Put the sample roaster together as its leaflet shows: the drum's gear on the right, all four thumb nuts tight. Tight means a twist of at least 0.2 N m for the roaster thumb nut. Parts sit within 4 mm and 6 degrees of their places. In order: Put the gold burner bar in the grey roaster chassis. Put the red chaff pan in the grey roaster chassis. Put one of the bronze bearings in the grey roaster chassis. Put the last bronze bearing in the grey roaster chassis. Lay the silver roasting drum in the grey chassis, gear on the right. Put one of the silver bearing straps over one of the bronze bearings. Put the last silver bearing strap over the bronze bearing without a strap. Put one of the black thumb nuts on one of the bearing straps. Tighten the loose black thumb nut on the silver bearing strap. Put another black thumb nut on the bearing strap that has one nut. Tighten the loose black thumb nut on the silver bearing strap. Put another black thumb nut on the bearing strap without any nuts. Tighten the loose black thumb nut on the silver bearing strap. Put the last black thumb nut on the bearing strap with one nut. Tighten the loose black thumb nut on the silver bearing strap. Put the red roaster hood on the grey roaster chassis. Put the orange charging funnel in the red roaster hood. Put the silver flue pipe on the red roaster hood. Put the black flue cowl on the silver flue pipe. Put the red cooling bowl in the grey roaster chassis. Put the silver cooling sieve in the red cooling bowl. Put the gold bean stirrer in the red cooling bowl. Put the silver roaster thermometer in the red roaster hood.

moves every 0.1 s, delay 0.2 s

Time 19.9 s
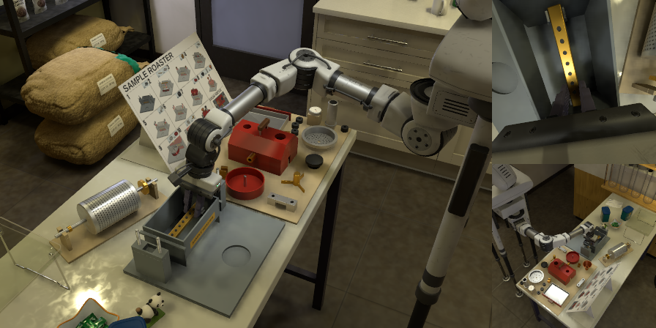C538 R467719484482598489411489545019e541652554

R499507500496500493500
R499509500
R499510501499500498500
hold
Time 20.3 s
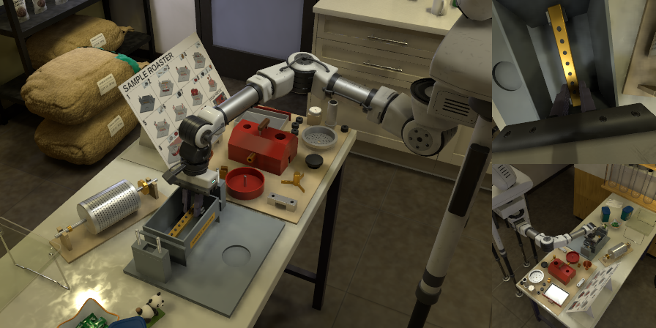C538 R467719484491598485411499545019e540655552

hold
R499505501
R498500501
R499493501
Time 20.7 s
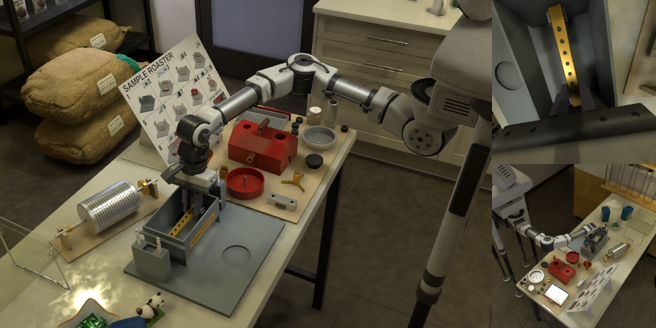C538 R467719484492598484411500545019e540655552

R500485500
R501481499
R501483499
R500484500
